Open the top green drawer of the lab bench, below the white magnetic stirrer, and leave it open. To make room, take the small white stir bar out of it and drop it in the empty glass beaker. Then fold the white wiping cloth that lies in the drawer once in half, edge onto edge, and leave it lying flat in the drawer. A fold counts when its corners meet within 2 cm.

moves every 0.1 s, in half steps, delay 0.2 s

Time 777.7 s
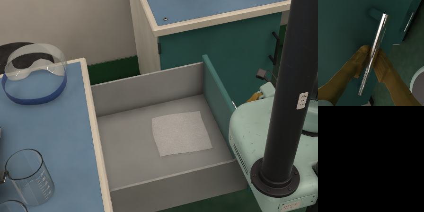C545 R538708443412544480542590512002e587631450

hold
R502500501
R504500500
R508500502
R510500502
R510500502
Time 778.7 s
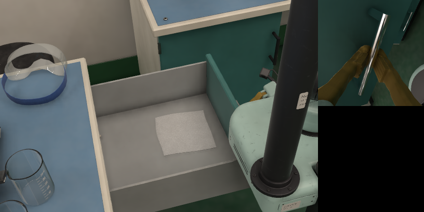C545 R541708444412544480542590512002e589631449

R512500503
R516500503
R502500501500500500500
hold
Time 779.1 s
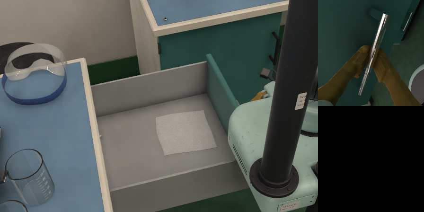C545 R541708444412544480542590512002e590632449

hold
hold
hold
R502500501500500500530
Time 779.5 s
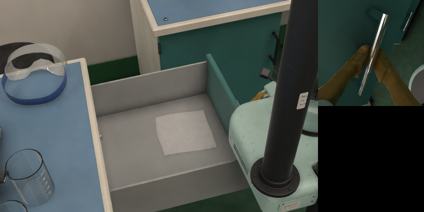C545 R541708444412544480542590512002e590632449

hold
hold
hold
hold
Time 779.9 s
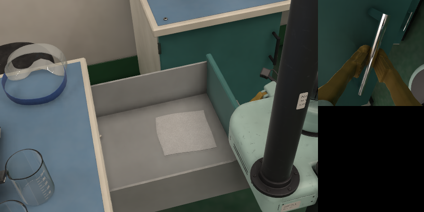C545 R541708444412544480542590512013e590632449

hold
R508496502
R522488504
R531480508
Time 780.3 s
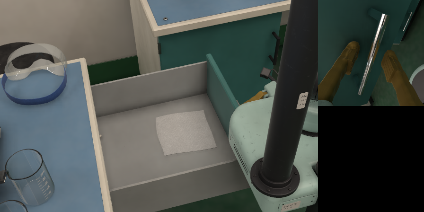C545 R541708444412544480542590512036e590632449

R529474509
R519478507501500498500
R507488503
hold
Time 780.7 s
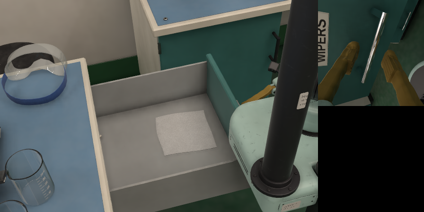C545 R547704446412544481542590512036e593628448

hold
hold
R503478504499502497500
R506456510501504494500
R504440515502504492500
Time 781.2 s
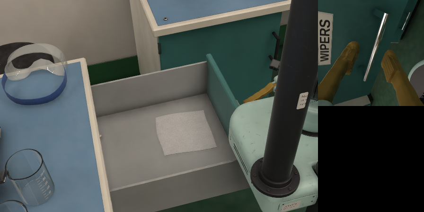C545 R548703446412544481543590512036e593627447

R499434515502504492500
R495430515501504489500
R491432514501504489500
R488436512502506492500
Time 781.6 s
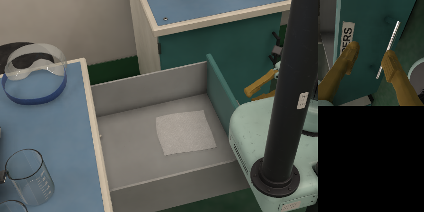C545 R548692449415550484548587512036e591613445

R481444511501506494504
R471454510501506494500
R461464508502508492500
R453472506502510492500
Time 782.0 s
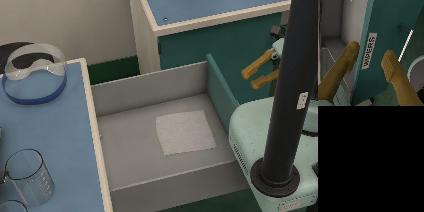C545 R546679451418557488556582511036e585599439

R447478504501510494500
R445482503501510494500
R445484503501510494500
R445486503500510496500
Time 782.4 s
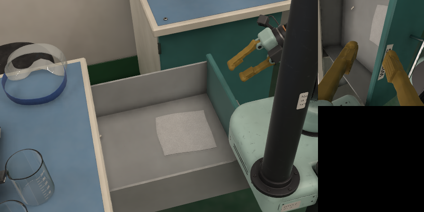C545 R537672452422562493562578508040e577591433

R442492501500510496510
R440502496501508498500
R440514491500508500520
R439520489501508503500
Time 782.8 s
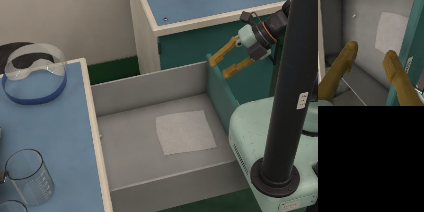C545 R525670453425566499566575504040e569587428

R437524488501508503530
R436526485501508503500
R436528485500508504510
R439532484500508504500
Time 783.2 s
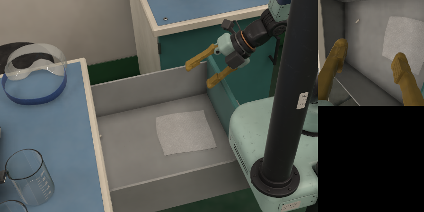C545 R512673450425566503566575500071e561588429

R442536486500506504504
R444536487500506504500
R447532486502506505504
R450532485501504507500
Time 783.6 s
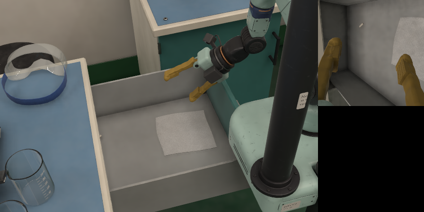C545 R499680447423564506564577497084e550593432

R451532486501504507504
R452536488501504507500
R451538488503504508504
R452536484502504510500
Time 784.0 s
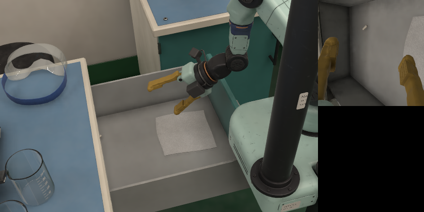C545 R488687444421560509560580495092e540601432

R453532482500504509504
R451530486501504507500
R451526490501504507500
R469516494
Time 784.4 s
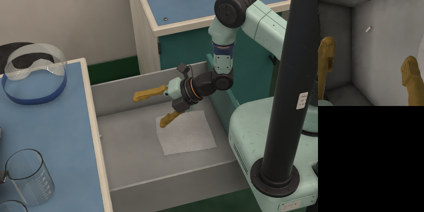C545 R477694441418555512555583494100e531611431

R490506498
hold
hold
hold
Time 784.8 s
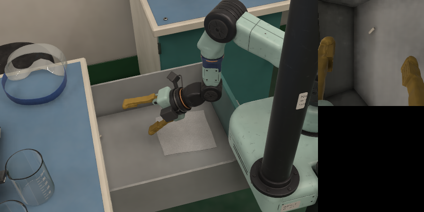C545 R471698440416553514552585493100e526616428

R500504500
R500512500e500512500
R500516500
R500512500e501512498
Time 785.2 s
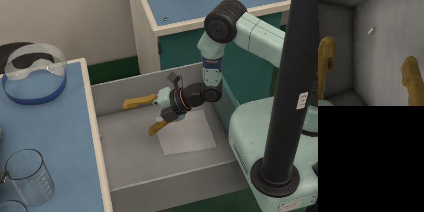C545 R471699439416553514552585494100e526616428

hold
hold
hold
hold
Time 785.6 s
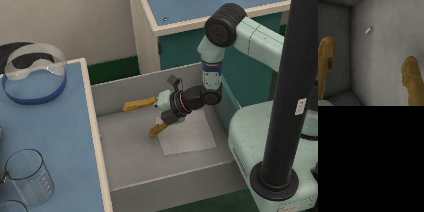C545 R471701439416553514552585494100e526619428

R480502506501502503500
R457502511502502505500
R446502512501502507500
R446500512501502507500
R445500509502502505500
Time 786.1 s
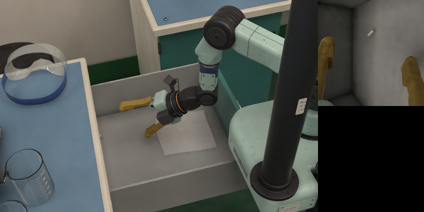C545 R466701440415551515551586494100e525621427

R446500507502504505500
R447500508501504507500
R448500511501502507500
R451500510501502507500
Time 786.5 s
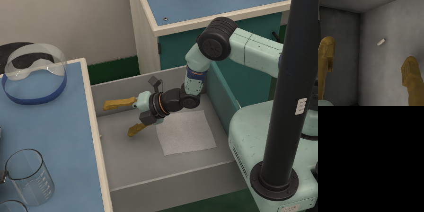C545 R455701442413547517547588494100e522626424

R454500509502504505500
R449498509502504505500
R448496511501502507500
R461498508502502505500
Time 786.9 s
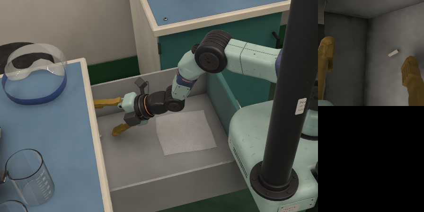C545 R444702444412543519543590494100e520632423

R476498504501504503500
R483498503501504503500
R487500505
R486500507501502503500
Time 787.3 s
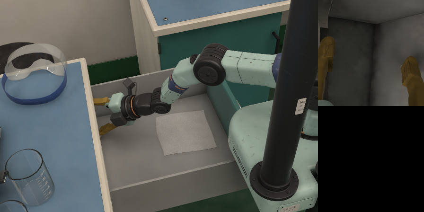C545 R436701446411540521540592494100e519639421

R485498504501504503500
R485498504
R487498505499502502500
R492500503499502502500
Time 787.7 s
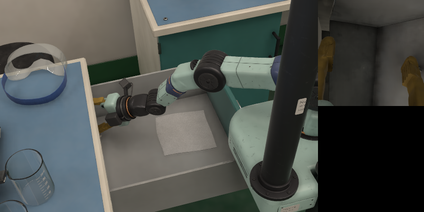C545 R432701447411538523538592493100e519643420

hold
hold
hold
hold
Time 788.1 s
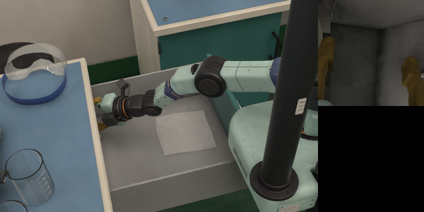C545 R430701447411538524537593492100e519646419

R500502500
R500504500
R500504500
R500502500
R500502500
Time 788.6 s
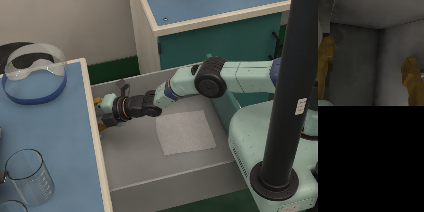C545 R430702447411538524537593492100e519646419

R502504501
hold
hold
R500502500
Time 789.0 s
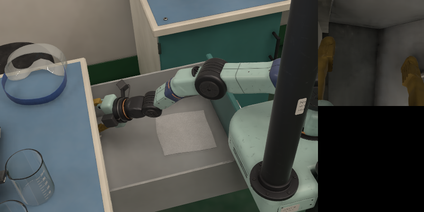C545 R430702447411538524537593493100e520647419

R500504500
R502504501
R502504501
R503504499
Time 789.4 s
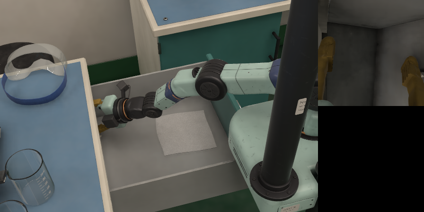C545 R431703447411538524537593493100e520648419

hold
R501502498
R501504498
hold
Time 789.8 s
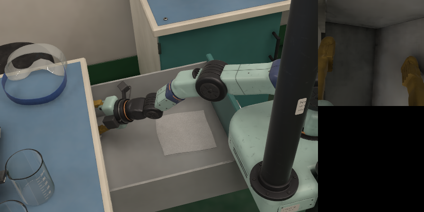C545 R431704447411538524537593492100e520649419

R503502499
R503502499
R502504501
R502506501
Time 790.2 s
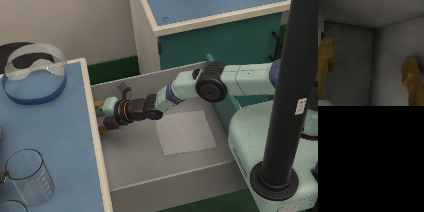C545 R431704447411538524537593492100e520649419

R503506499
R500500500
hold
hold
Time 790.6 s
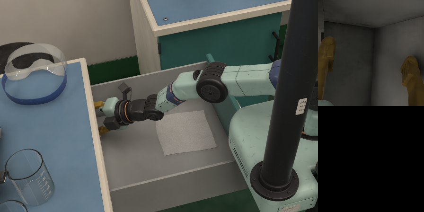C545 R431705447410537524536593493099e520650419

hold
hold
hold
hold
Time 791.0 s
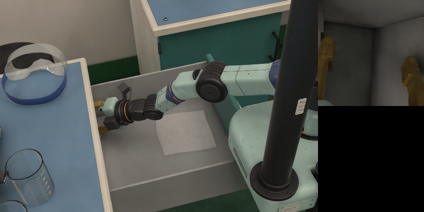C545 R431705447411538524537593492100e520649419

R500500500501500498500
R501500498
R504500497499498497500
R504500495500498496500
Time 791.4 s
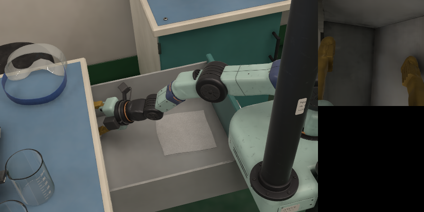C545 R431705447411538524537592493100e520649419

R503500495498498495500
R503500493498498495500
R505500494498498495500
R505502494499498493500
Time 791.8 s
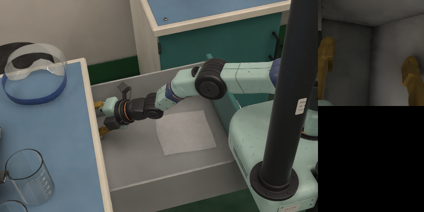C545 R432705446412541523540591493100e519647419

R506502492499498493500
R506502492499496493500
R506504492497496492500
R506504492497496492500
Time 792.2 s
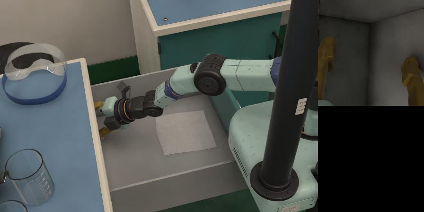C545 R433705445413545521544589493100e519644419

R508504493498498490500
R508506493498498490500
R508506493500496491500
R506506492499496493500
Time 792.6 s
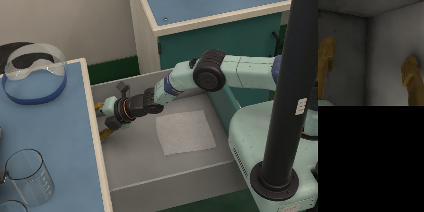C545 R434705443416550518550586492100e518641419

R506506492498496490500
R506506492498496490500
R507506490500496491500
R507506490499496493500
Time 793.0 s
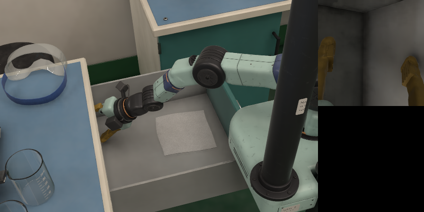C545 R435706441418556516555583492100e518638419

R504506491499498493500
hold
hold
hold
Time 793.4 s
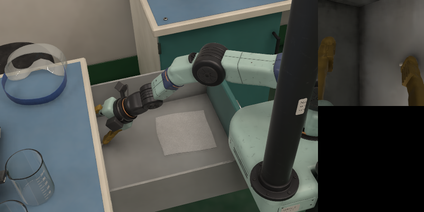C545 R437706439421560514560580493100e518636418

hold
R500498500
R500492500499500502495
R502488501
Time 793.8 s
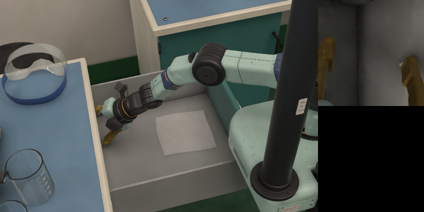C545 R437706439422561514561579493100e518636418

R507486499500500500480
R515486496
R522490495500500500462
R529492496
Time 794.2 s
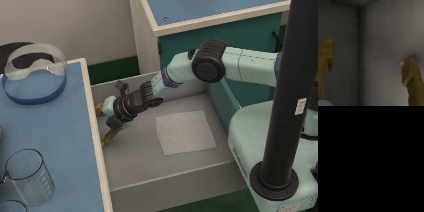C545 R437704439422561514560579493100e518633418

R533492496500500500486
R531496495
R527500495
R515500496
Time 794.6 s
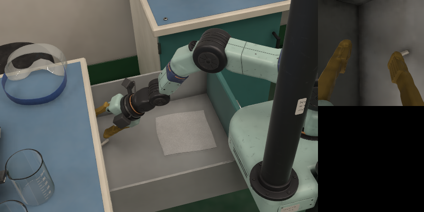C545 R443702438422561514560579493049e519627419

hold
hold
R502502501500498500500
R505504498503494493500
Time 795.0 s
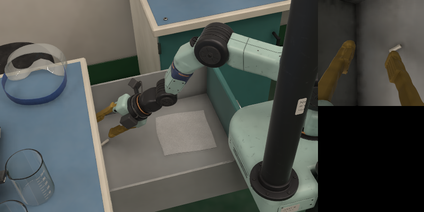C545 R447702437422561514560579493048e519624419

R507506494508488488500
R508506493510486485500
R510508494511486485500
R510508494511486485500
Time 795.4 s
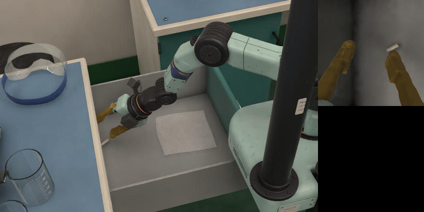C545 R447703437424564512564577498048e520624419

R508510493514486485500
R507510494515486483500
R507510494518484482500
R506508496519484483500
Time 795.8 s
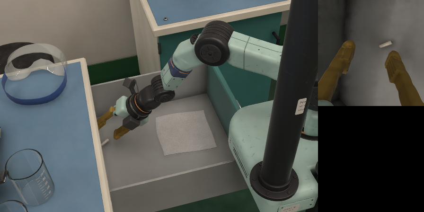C545 R449705435430571511571569511048e520623418

R506508496521484483500
R504508497523484484503
R502508496523484484503
R501508498523484484503
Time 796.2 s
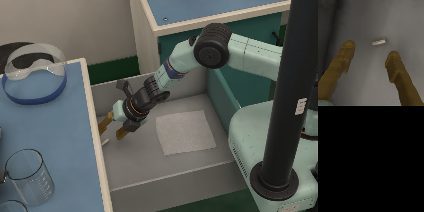C545 R451707435438577513577557529048e519623416

R501508498525484485503
R500508500527486486503
R497504501528486489496
R494504504527486491500
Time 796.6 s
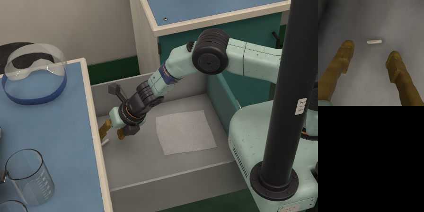C545 R451708434445581520578542547051e517624413

R494504504528486491500
R493504506529486490505
R490504506530486492500
R490502506530488492500
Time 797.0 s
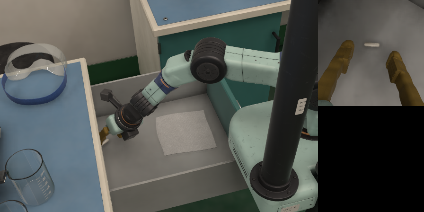C545 R450709435449580531575525561050e516627409

R488502506529490494500
R489502504529490496500
R494500504519492498500
R497500501509496500500
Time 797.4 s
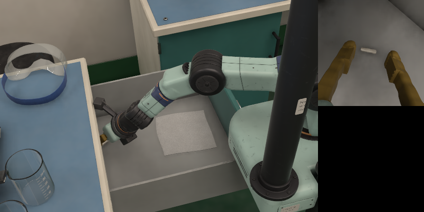C545 R448710436450575543570506571046e515632406

R499500502502500501500
hold
hold
R500500500
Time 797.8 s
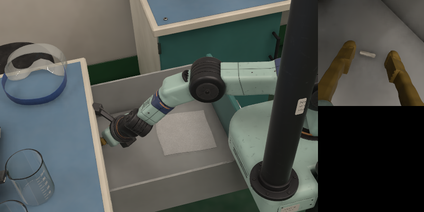C545 R447710437449571548567499574046e515634404

R497502501
R496506503
R496510505
R496510505
